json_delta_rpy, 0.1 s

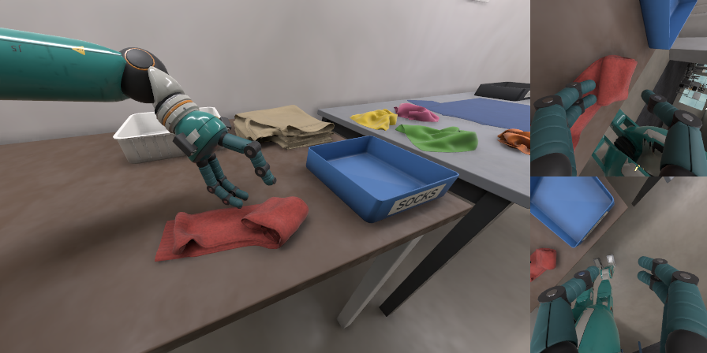R 415 -316 281, 0 1 -100, -20 -98 -1, 55, tips 0 -37 145, 12 35 147, -12 35 147. L 426 68 69, -18 -71 -68, -16 -66 73, 64, tips 0 41 146, 12 -40 147, -12 -40 147. Base. Head 8 35. Camera 195 12 258, 81 11 -57, 14 -99 0

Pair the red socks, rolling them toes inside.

{"right": {"grip": 0.44}, "left": {"position": {"x": -0.3, "y": -2.1, "z": 2.6}, "rotation": {"roll": 3.7, "pitch": -1.0, "yaw": -0.2}, "grip": 0.56, "thumb": {"thumb_x": 0.0, "thumb_y": 0.9, "thumb_z": 0.0}, "index": {"index_x": 0.0, "index_y": -1.4, "index_z": 0.0}, "middle": {"middle_x": 0.0, "middle_y": -1.4, "middle_z": 0.0}}}
